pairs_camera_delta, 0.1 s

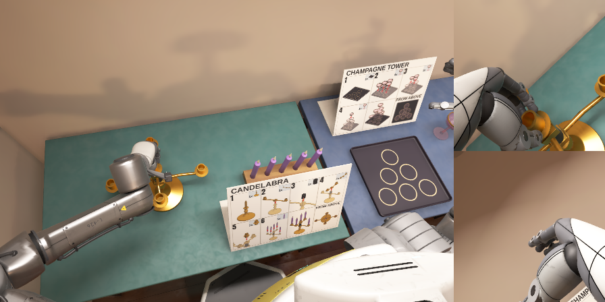R 555 -170 762, -87 -41 27, 46 -88 14, 104, tips 9 -10 133, 25 112 135, 7 113 135, -11 113 131. L -229 48 935, -7 46 89, 3 89 -46, 26, tips 15 -29 134, 26 -71 135, 6 -71 135, -11 -45 61. Base. Camera 1123, 7 -45 -89

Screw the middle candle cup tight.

R: position x=+0 y=+0 z=+0 rotation rx=+0.1 ry=+0.0 rz=+0.0 | L: position x=+0 y=-1 z=+0 rotation rx=+2.4 ry=-13.1 rz=-25.8 grip=+10 thumb thumb_x=-1 thumb_y=+5 thumb_z=+0 index index_x=+0 index_y=-7 index_z=+0 middle middle_x=+0 middle_y=-4 middle_z=+0 ring ring_x=+0 ring_y=+1 ring_z=+5 | base forward=+0 left=+0 turn_left=+0.0
